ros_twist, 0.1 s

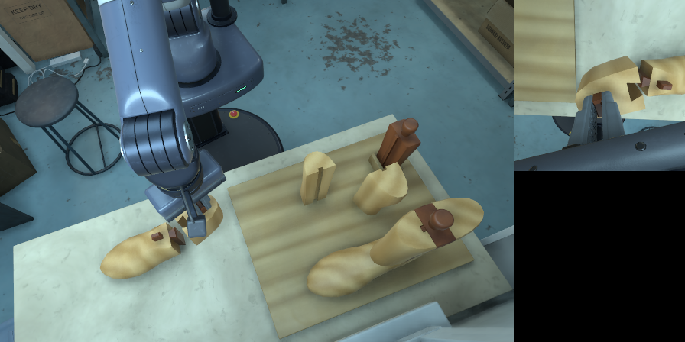R 488 -140 167, -1 0 -100, 18 -98 0, 9. Base. Camera 726 -116 708, -41 16 -90, 48 87 -7

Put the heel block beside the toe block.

twist: {linear: {x: -0.022, y: -0.069, z: 0.000}, angular: {x: 0.02, y: 0.00, z: -0.65}}
gripper: {position: 0.000}
cmd_vel: {linear: {x: 0.000, y: 0.000}, angular: {z: 0.00}}
